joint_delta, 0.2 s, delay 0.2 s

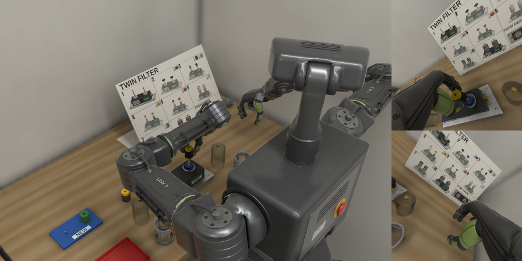R joints 109 91 -121 118 -119 48 -141, 426 -411 953, 0 1 -100, 100 -2 0, 42, tips 15 18 125, 23 75 125, 6 75 125, -10 40 66, -21 39 60. L joints 78 -7 -89 87 41 -99 100, 459 -132 960, 1 0 -100, -99 -17 -1, 21, tips 15 -29 124, 24 -64 125, 6 -65 125, -10 -41 56, -22 -42 51. Torso joints 455. Base. Camera -261 610 1862, 53 -57 -62, -73 -69 1

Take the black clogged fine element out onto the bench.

R497498497499495496505501i500500500m500500500r500500500l500500500 L553591497579555511496485t501489497i499505499m500505498r500498499l500500500 T503 B500500500
